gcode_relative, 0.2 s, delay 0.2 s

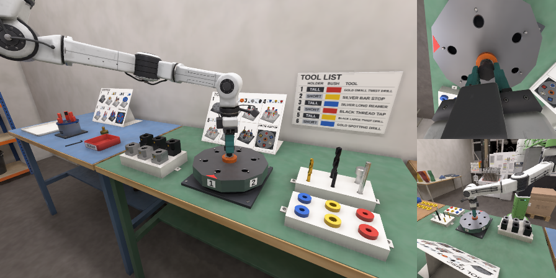R 521 -597 127, 0 0 -100, 97 25 0, 34. Base. Camera -125 -709 415, 90 26 -36, 27 -96 -4

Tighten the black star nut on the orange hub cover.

G91 G1 X0.0 Y0.0 Z0.0 A0.0 B0.0 C0.0 S49.7
